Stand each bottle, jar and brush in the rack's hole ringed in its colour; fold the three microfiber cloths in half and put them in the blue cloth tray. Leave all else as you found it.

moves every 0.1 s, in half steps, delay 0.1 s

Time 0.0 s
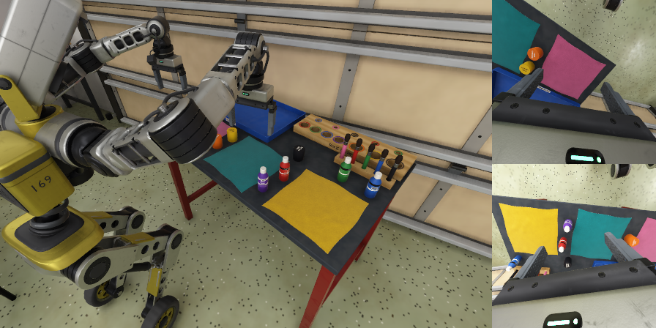C541 R500597399500600500411500546110e472554333 L425601476500600500411500545110e356568475

hold
B500500498
B500500494
B500500488
B500500482
B500500476
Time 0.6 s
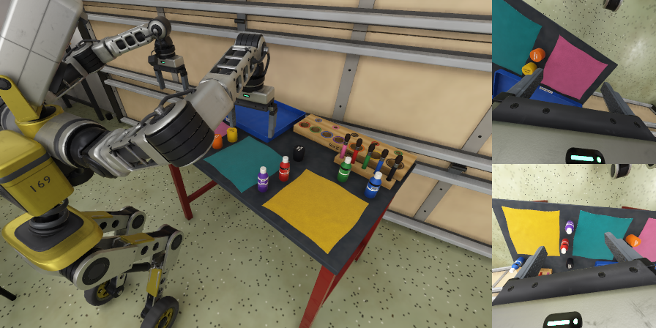C541 R500597395500600500412500548110e472554331 L428601474500600500412500547110e358568475

L501500498 B500500471
R501500498 B500500465
B500500459
R500500497 B500500454
B500500449
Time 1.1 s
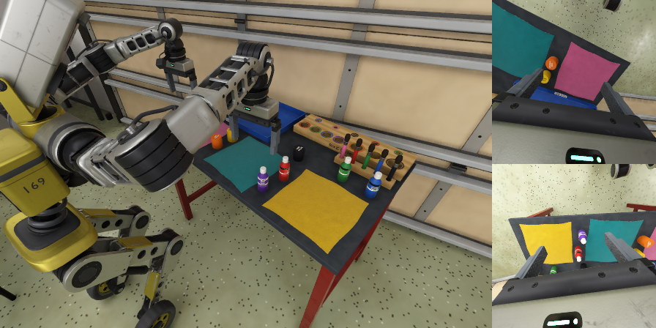C541 R501597377500600500419500559110e465554318 L440601465500600500419500558110e370568474

B500500445
B500500440
L501500498 B500500436
B500500432
B500500428
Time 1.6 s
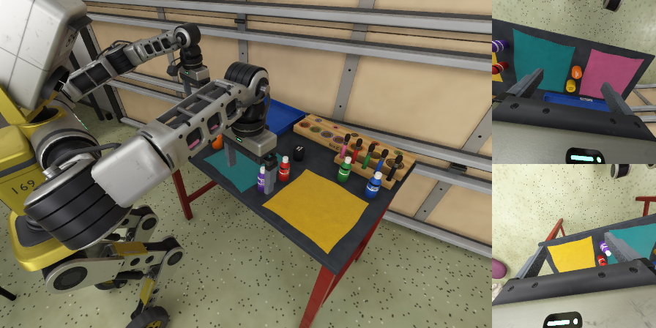C541 R497597346500600500434500575110e450554297 L457601445500600500434500575110e390568470

B500500425
B500500422
R498500499 B500500420
B500500418
B500500417
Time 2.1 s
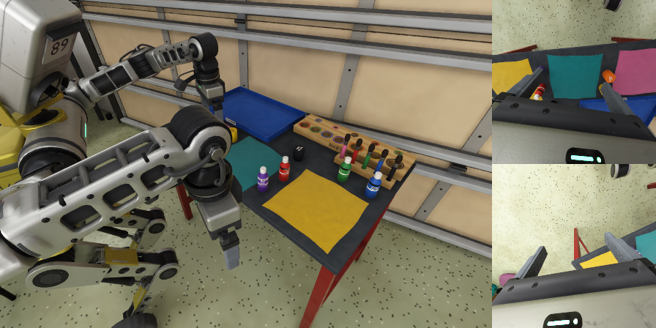C541 R482597308500600500458500591110e423554275 L471601414500600500458500591110e414568458

B500500415
B500500414
B500500414
B500500414
B500500414
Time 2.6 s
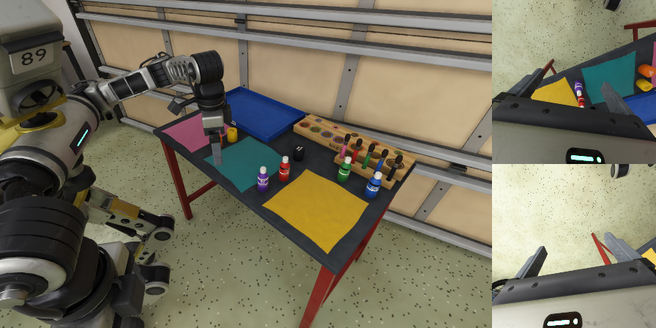C541 R453597273500600500489500599110e387554261 L477601377500600500489500599110e436568437

B500500415
B500500416
B500500418
B500500420
B500500423
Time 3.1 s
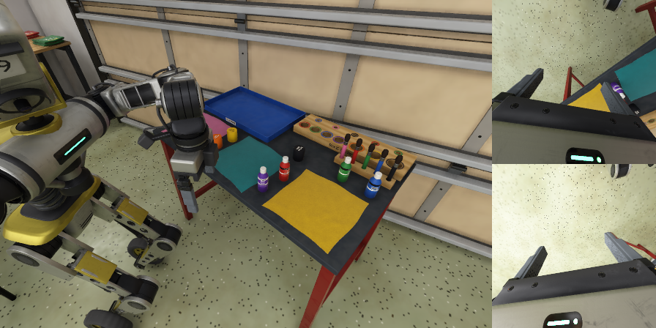C541 R415597250500600500521500598110e348554258 L470601341500600500520500598110e450568410

B500500426
B500500429
B500500433
B500500437
B500500441
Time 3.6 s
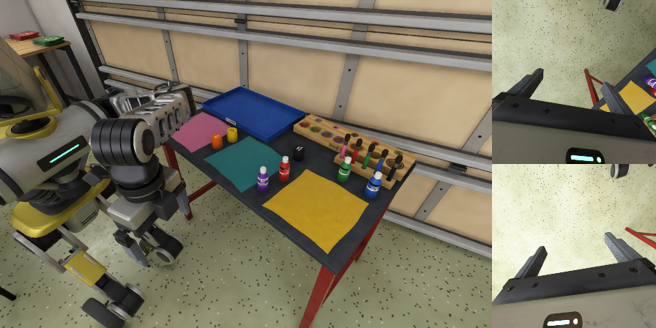C541 R379597240500600500546500589110e316554266 L456601313500600500546500589110e455568384

B500500445
R501500498 B500500450
L502500501 B500500455
B500500460
R502500501 B500500465
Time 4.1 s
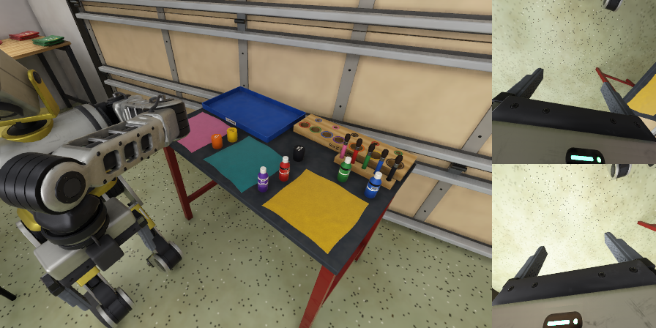C541 R352597238500600500562500578110e294554277 L442601296500600500562500579110e454568365

B500500471
B500500477
B500500484
R503500500 L502500501 B500500490
B500500495
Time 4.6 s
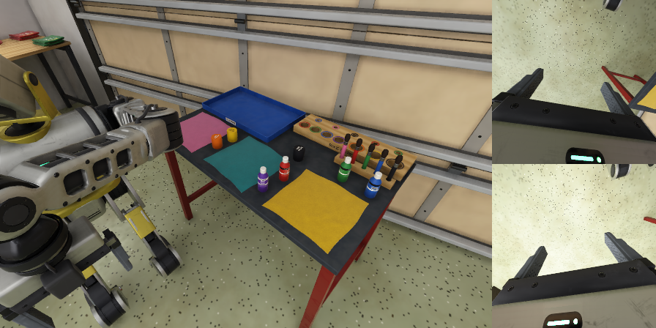C541 R339597240500600500569500572110e284554284 L434601289500600500569500573110e453568356

B505500498
B516500500
B529500501
B541500501
B551500501
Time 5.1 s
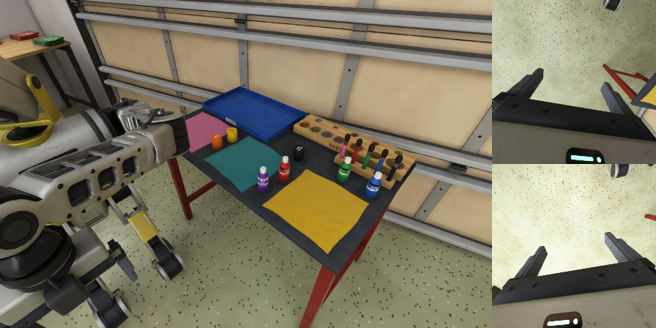C541 R345597234500600500569500572110e288554280 L440600283500600500569500573110e457568351

B558500500
B562500500
B563500501
B562500501
B558500501
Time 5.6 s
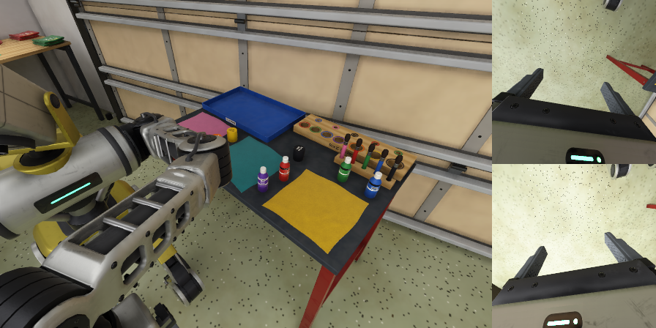C541 R369597212500600500569500572110e311554259 L464601261500600500569500573110e480568330

B551500501
B541500501
B530500500
B517500500
hold
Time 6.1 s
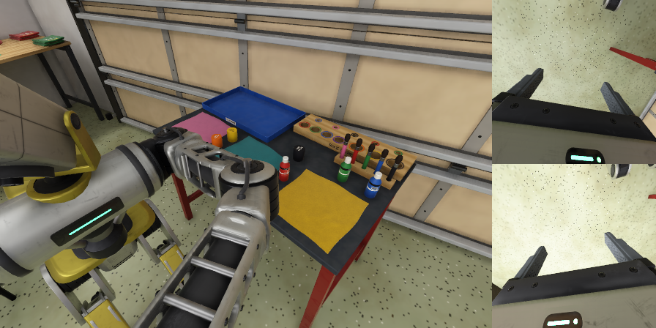C541 R386597196500600500569500572110e330554241 L481601245500600500568500573110e498568313

B500500504
B501500509
B504500515
B506500521
L502500501 B507500526
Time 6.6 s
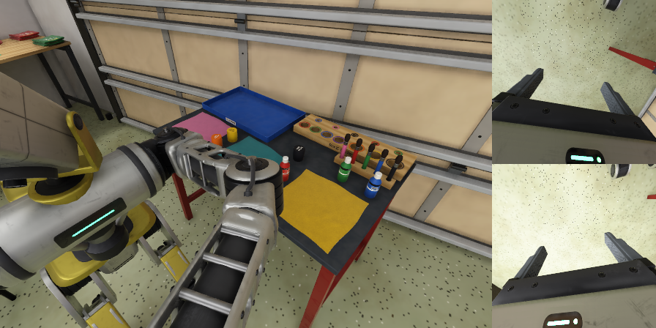C541 R391597194500600500567500575110e333554238 L484601247500600500566500575110e500568313

B508500531
R503500500 B510501536
B511501541
B512500546
B512500550
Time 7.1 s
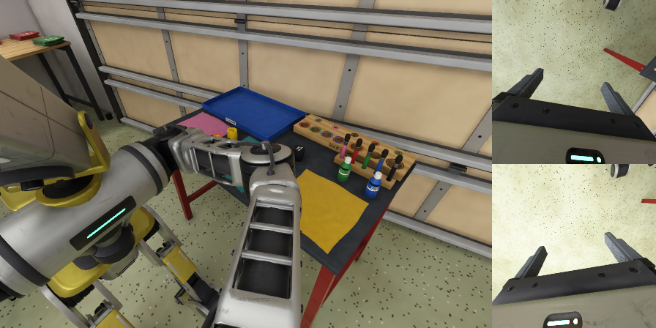C541 R414597191500600500556500583110e350553227 L499601255500600500556500583110e506568322

L500500500 B513501555
L502500501 B515501559
B516501563
B517501567
B518501570
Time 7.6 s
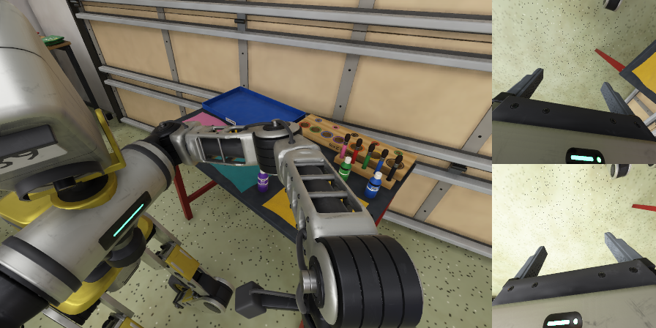C541 R452597191500600500537500593110e380553213 L521601272500600500536500593110e512568339

R502498501 B518501573
B519501576
B519502579
B520502581
B521502583
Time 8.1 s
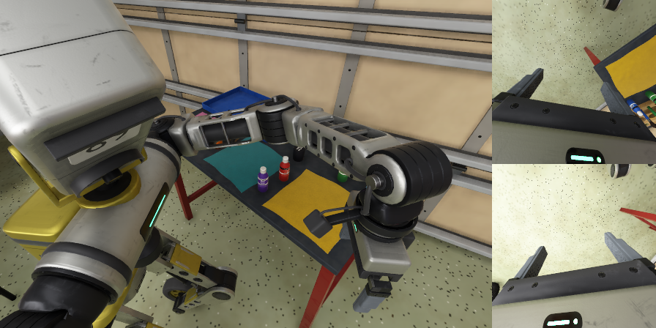C541 R499597204500600500509500600110e423553204 L542601301500600500508500600110e515568362

B521501584
B521501585
R500500500 L499500502 B521502586
B522502587
B522502587
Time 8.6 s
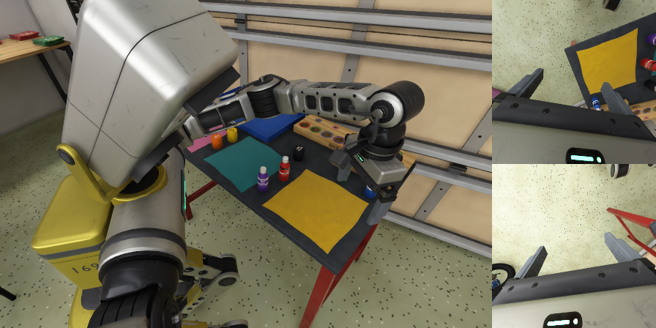C541 R545597233500600500477500597110e473553210 L555601339500600500477500597110e511568389

B522502587
B521502586
B521501585
B521501584
B521501582
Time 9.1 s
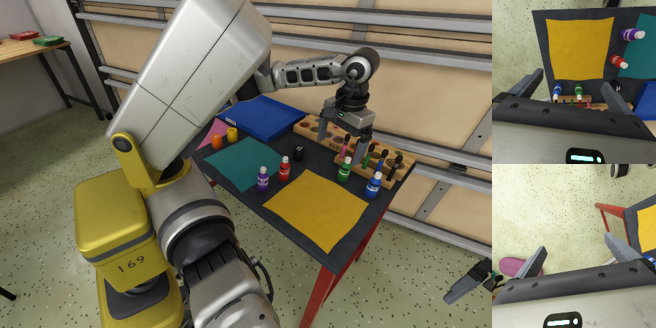C541 R580597276500600500447500585110e519553231 L556601380500600500447500585110e497568413

B520502580
B519502578
B518501575
B518501572
B517501569
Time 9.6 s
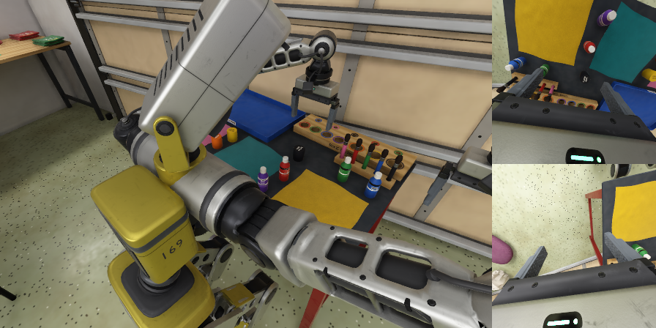C541 R598597323500600500425500566110e554553263 L545601416500600500424500565110e479568430

B517501566
B515501562
B514501557
B513501553
L501500498 B513500549
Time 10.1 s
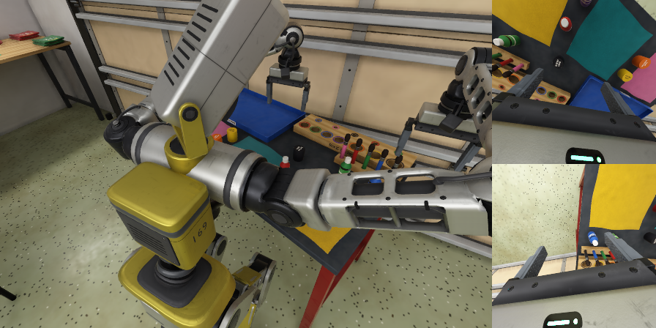C541 R602597363500600500412500547110e573553295 L529601441500600500411500546110e461568440

B511500544
R500500497 B510500539
R500500497 B508501534
B507500529
B506500524
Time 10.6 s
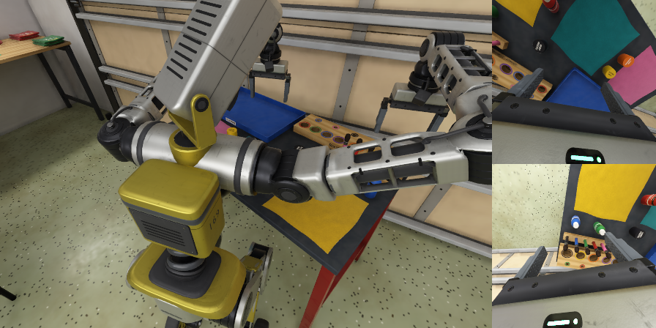C541 R600597389500600500406500533110e582553318 L516601455500600500405500532110e448568443

R501500498 B505500519
B503500513
R500500497 L501498498 B502500507
hold
hold
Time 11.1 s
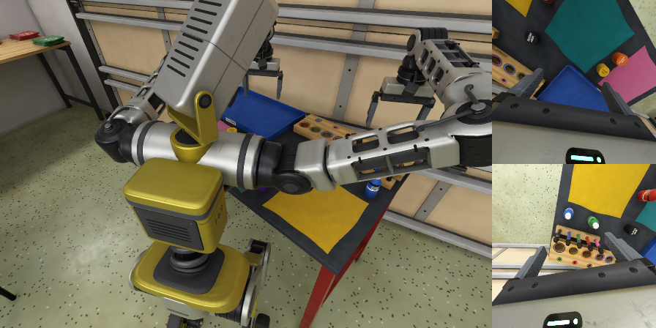C541 R599597397500600500404500528110e585554328 L511600459500600500404500527110e443568444

hold
hold
R501502498500502500500
R504510495500506500500
R506522489498510499500e512528492
R509536486498516499500e520548488
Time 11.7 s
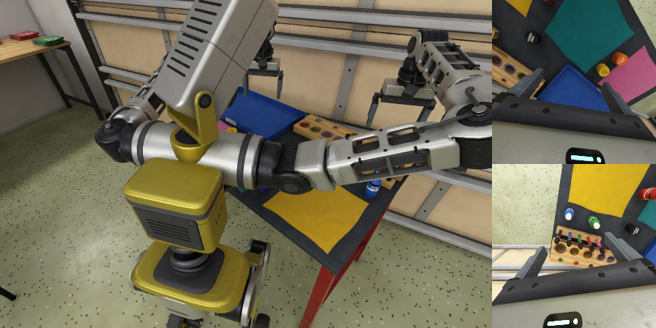C541 R599598397500600500405500531110e585554327 L511600459500600500404500527110e444568444

R507548488500522497500e524562486
R502556494501524496500e525572492
R496560505502526494500e527582501
R488560521505526491500e527590514
R477554538509522489500e524590530
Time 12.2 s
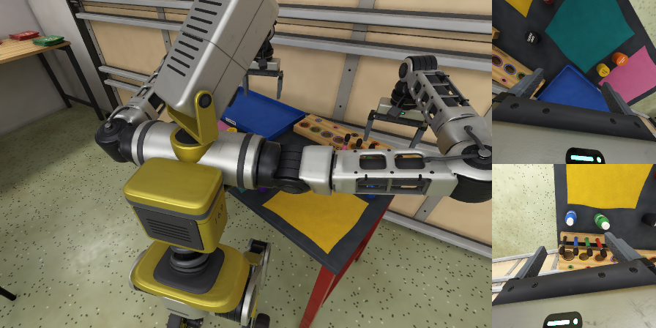C541 R600612396504600501414503550110e591572325 L511600459500600500404500527110e443567444

R467544553511520486500e522588546
R460530565515520484500e516580559 Le498498499
R454514573521516484500
R450498578525514482500e508554573
R449490569525512485500e501538568
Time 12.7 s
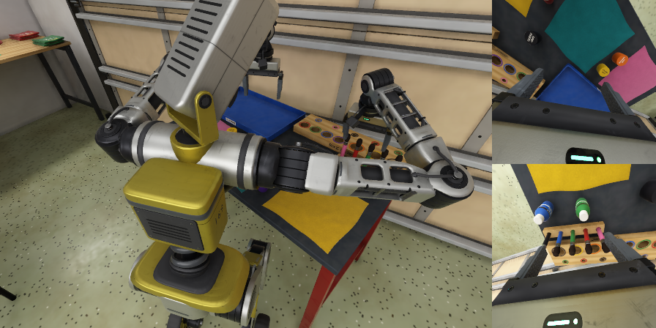C541 R589620412519597514424506565110e596594338 L511600459500600500404500527110e443567444

R455482559526508487500e499524558
R462482547520506491500e498514547
R472484531515504494500
R483490517508502496500
R495498506504500498500
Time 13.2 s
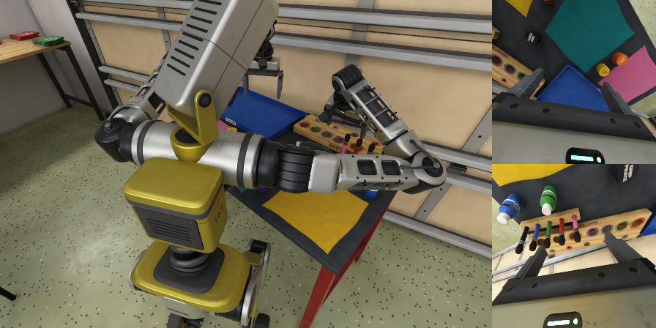C541 R579616425530591530429500571110e596600355 L511600459500600500404500527110e443567444

hold
hold
hold
R503512503500500500460e502492491
R507524508500500500460e503488487
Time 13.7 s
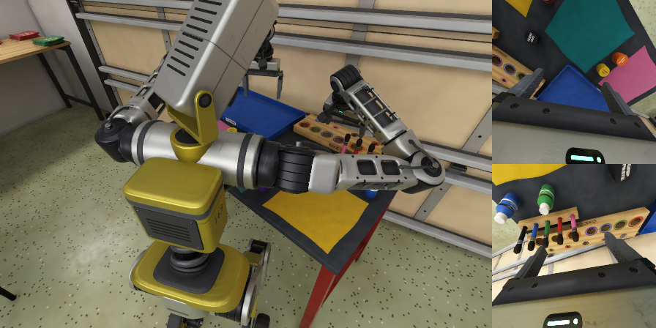C541 R579616425530590530429500571110e596600354 L511600459500600500404500527110e443567444

R510534510500500500460
R513540513500498500460
R513544516500498500461
R513546516
R513544516
